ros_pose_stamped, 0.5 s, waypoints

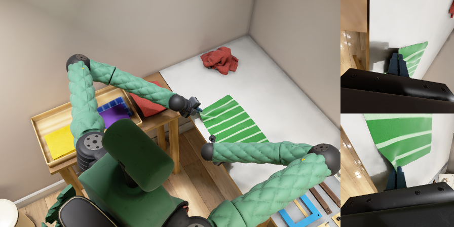R 612 -43 28, 60 -23 -77, 72 -27 64, 2. L 722 253 30, 60 -23 -76, 71 -27 65, 2. Base. Camera -187 -426 1620, 41 40 -82, 67 -74 -4
right_pose: {position: {x: 0.6116, y: -0.0428, z: 0.0283}, orientation: {x: 0.772, y: 0.536, z: 0.194, w: 0.281}}
right_gripper: {position: 0.0019}
left_pose: {position: {x: 0.7218, y: 0.2531, z: 0.0301}, orientation: {x: 0.771, y: 0.535, z: 0.195, w: 0.284}}
left_gripper: {position: 0.0020}
base: {forward: 0.0000, left: 0.0000, turn_left: 0.000}

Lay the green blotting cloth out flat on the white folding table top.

right_pose: {position: {x: 0.6129, y: -0.0438, z: 0.0276}, orientation: {x: 0.773, y: 0.538, z: 0.190, w: 0.277}}
right_gripper: {position: 0.0000}
left_pose: {position: {x: 0.7218, y: 0.2531, z: 0.0302}, orientation: {x: 0.771, y: 0.535, z: 0.195, w: 0.284}}
left_gripper: {position: 0.0014}
